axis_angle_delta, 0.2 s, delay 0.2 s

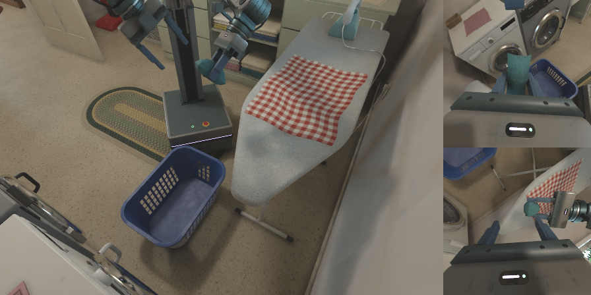R 760 -79 1135, 13 51 -85, -40 81 42, 78. L 757 18 1051, 32 -70 -64, -94 -12 -33, 40. Camera 1361 -78 1469, -61 12 -78, 23 97 -4

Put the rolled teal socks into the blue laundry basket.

right position: 0.0 0.0 0.0
left position: 1.5 -6.3 1.9; rotation: -0.78 -0.03 0.62 11.9; gripper: 2.6
